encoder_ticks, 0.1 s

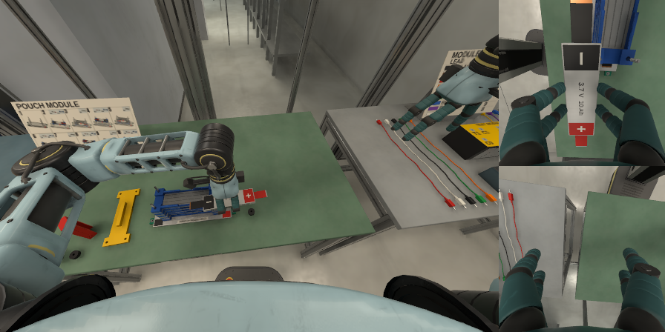R joints 90 73 -65 90 -90 115 92, 449 -440 340, 0 0 -100, -25 97 0, 112, tips 19 -66 131, 19 66 131, -19 66 131, -19 -66 131. L joints 72 33 -80 127 -102 99 101, 331 59 173, 0 -1 -100, 99 17 0, 40, tips 18 27 131, 19 -29 131, -19 -29 131, -19 28 131. Torso joints 782. Base. Head 0 54. Camera 127 -2 621, 58 0 -81, 0 -100 0
3075,2880,1308,3070,1023,3357,3098,112,19,-66,131,19,66,131,-19,66,131,-19,-66,131,2872,2428,1143,3490,890,3170,3191,40,18,27,131,19,-29,131,-19,-29,131,-19,28,131,782,0,0,2048,2049,2667

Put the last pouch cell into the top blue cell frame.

3075,2881,1307,3071,1022,3357,3098,112,19,-66,131,19,66,131,-19,66,131,-19,-66,131,2868,2535,1162,3525,904,3160,3114,25,18,15,128,19,-9,126,-19,-9,126,-19,8,125,782,0,0,2048,2050,2667
